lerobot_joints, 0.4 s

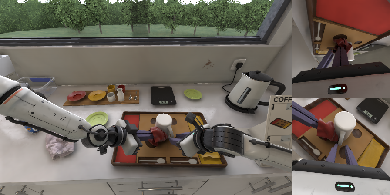R joints 41 57 -62 134 36 -71 41, 437 -154 52, 53 24 -82, 50 -86 6, 32. L joints 108 20 -142 117 -21 -23 -53, 450 -45 70, 37 -70 -61, 88 47 -1, 2. Torso joints 400. Base. Head -3 39. Camera 156 -5 530, 78 -4 -63, -5 -100 0
{"right_j1.pos": 40.8, "right_j2.pos": 56.6, "right_j3.pos": -61.9, "right_j4.pos": 133.8, "right_j5.pos": 36.3, "right_j6.pos": -71.1, "right_j7.pos": 40.7, "right_grip.pos": 25, "left_j1.pos": 108.3, "left_j2.pos": 19.9, "left_j3.pos": -142.3, "left_j4.pos": 116.7, "left_j5.pos": -21.2, "left_j6.pos": -23.0, "left_j7.pos": -52.6, "left_grip.pos": 2, "t1.pos": 399.5, "forward.pos": 0.0, "left.pos": 0.0, "turn_left.pos": 0.0, "pan.pos": -3.0, "tilt.pos": 39.0}

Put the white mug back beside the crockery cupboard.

{"right_j1.pos": 44.8, "right_j2.pos": 54.1, "right_j3.pos": -59.3, "right_j4.pos": 135.7, "right_j5.pos": 42.3, "right_j6.pos": -81.1, "right_j7.pos": 45.8, "right_grip.pos": 40, "left_j1.pos": 108.3, "left_j2.pos": 20.0, "left_j3.pos": -142.3, "left_j4.pos": 116.7, "left_j5.pos": -21.4, "left_j6.pos": -22.9, "left_j7.pos": -52.6, "left_grip.pos": 0, "t1.pos": 399.5, "forward.pos": 0.1, "left.pos": -0.1, "turn_left.pos": 0.0, "pan.pos": -3.1, "tilt.pos": 39.0}
